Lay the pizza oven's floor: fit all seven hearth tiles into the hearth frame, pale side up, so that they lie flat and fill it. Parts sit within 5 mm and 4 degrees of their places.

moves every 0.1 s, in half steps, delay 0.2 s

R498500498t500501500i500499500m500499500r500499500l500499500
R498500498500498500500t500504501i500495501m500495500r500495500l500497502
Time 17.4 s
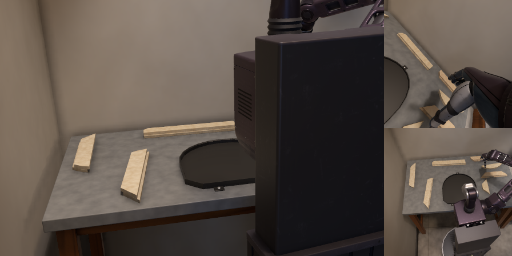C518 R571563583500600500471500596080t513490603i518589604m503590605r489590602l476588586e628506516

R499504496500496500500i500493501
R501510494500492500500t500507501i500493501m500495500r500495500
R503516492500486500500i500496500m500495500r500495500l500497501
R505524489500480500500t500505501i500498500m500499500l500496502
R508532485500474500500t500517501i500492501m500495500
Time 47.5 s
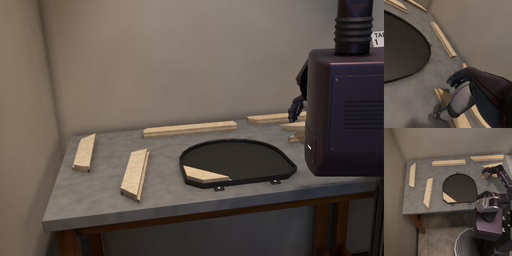C518 R586611587498600499443500582062t513502605i517577606m503576605r489577602l477579590e634586514

R556498541502538498500
R556500541502536498500
R551502538502534498500e490510513
R540508529502530498500
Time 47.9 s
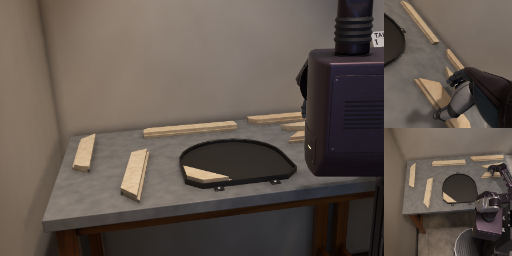C518 R598611596499600499466500594062t513502605i517577606m503576605r489577602l477579590e634585515

R531516522502524498500
R522522517500516498500
R514526512500510500500
R505524505502506500500
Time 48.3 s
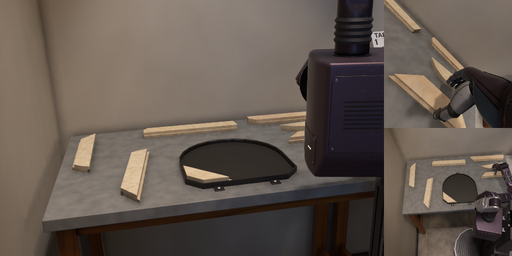C518 R606614602500600500483500598062t513502605i517577606m503576605r489577602l477579590e632587517

R502522502
R500514498
R498510498
hold
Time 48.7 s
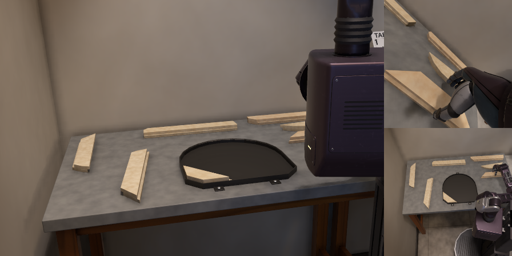C518 R607619603499600500485500599062t513502605i517577606m503576605r489577602l477579590e631590517

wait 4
R496498499
hold
hold
hold
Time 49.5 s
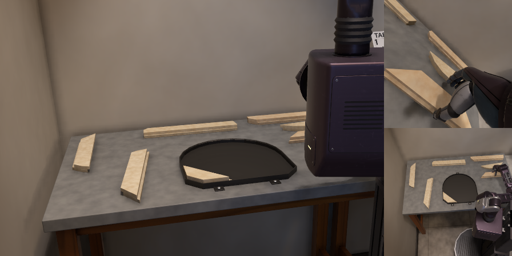C518 R607619603500600500485499599062t513502605i517577606m503576605r489577602l477579590e631590517

R498500498
R496504501
R498508500
R498510500
R498510498498500498500
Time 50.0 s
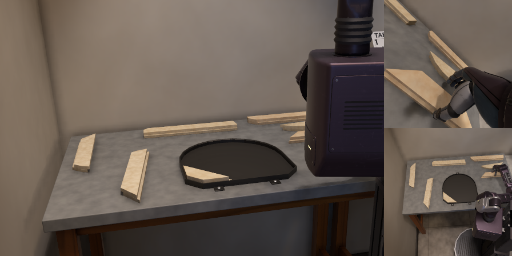C518 R606620603500600500485499599062t513502605i517577606m503576605r489577602l477579590e631590517

R498510498
R498510498
R498510498
R498510498
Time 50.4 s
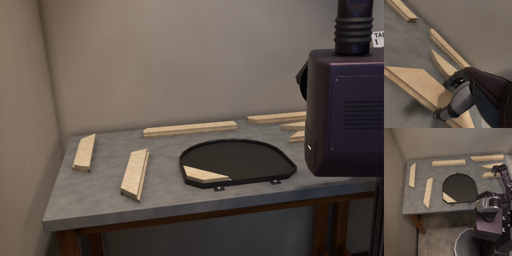C518 R607622603500600499485501599062t513502605i517577606m503576605r489577602l477579590e630591517

R498510498
R498510498
R498510498
R498508498
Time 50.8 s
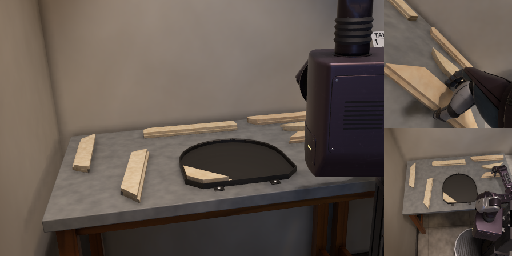C518 R606625603500600499485501599062t513502605i517577606m503576605r489577602l477579590e630592516

R498506500
hold
hold
hold
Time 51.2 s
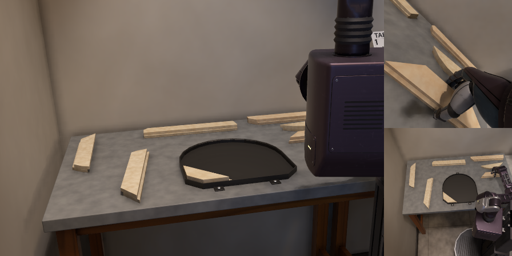C518 R607626603500600499485501599062t513502605i517577606m503576605r489577602l477579590e629593516

Rt500505500i501497500m500495500r500495500l500491501
hold
Rt500505500i500497500m500495500r500495500
Rt500504500i500496500m500495500r500495500l500494500
Rt500504500i500496500m500495500r500495500l500494500
Rt500504500i500496500m500495500r500495500l500494500
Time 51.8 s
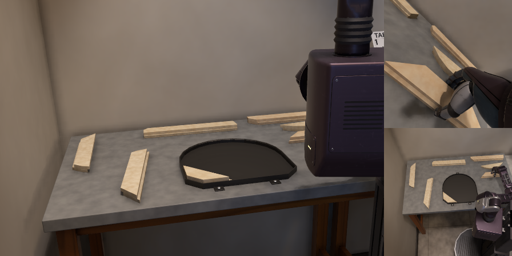C518 R607626603500600499485501599052t513507605i518573606m503571605r489571602l477569591e629593516

Rt500504500i500496500m500501500r500498500l500494500
R498498496t500499500i500496500m500501500r500501500l500495500
Ri500496500r500501500l500495500
Rt501510499m500496499r500498500l500505500
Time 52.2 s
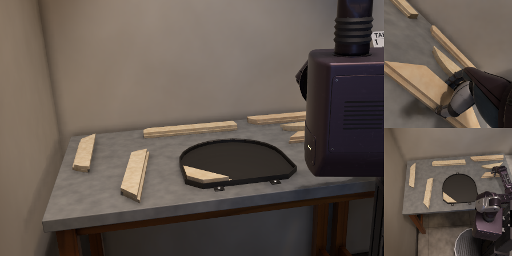C518 R606626603500600499485501599047t513509605i518569606m503570605r489569602l477562591e629593516

Rt502525496i500489499m500492499r500497500
Rt503537489i499481496m500489498r500495499
Rt503536489i499480496r500494499
Rt503537488i499478495m501487497l500498500
